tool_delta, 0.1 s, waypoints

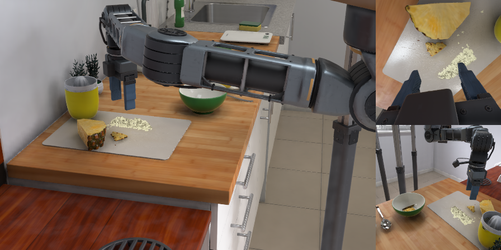R -178 539 1356, 0 100 0, -54 0 84, 73. Camera 648, 0 41 91, 100 0 0

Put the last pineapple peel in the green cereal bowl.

R512498513500500502503
